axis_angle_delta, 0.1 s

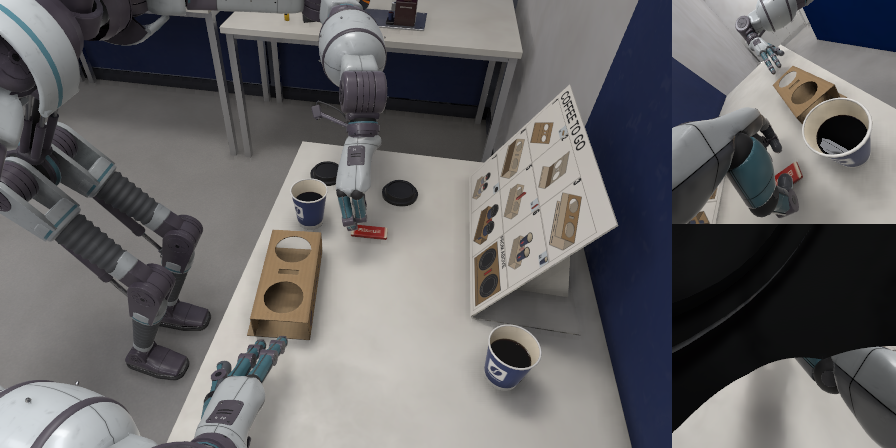R 620 -565 825, 14 17 -98, -3 98 17, 35, tips 72 128 92, 38 177 120, 6 189 126. L 692 -102 847, 13 1 -99, -6 100 0, 24, tips 24 -28 133, 25 -89 135, 9 -54 93. Camera 792 -825 1521, -14 71 -69, 98 20 0

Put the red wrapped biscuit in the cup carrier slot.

right position: 0.0 0.0 0.0; gripper: 3.5; thumb: 0.0 0.0 0.0; index: 0.0 -0.1 0.0; middle: 0.0 0.0 0.1
left position: 0.0 0.0 -0.8; rotation: 0.23 -0.97 -0.01 0.5; gripper: 2.4; thumb: 0.0 -0.1 0.0; index: 0.0 -0.1 0.1; middle: 0.0 0.0 0.0
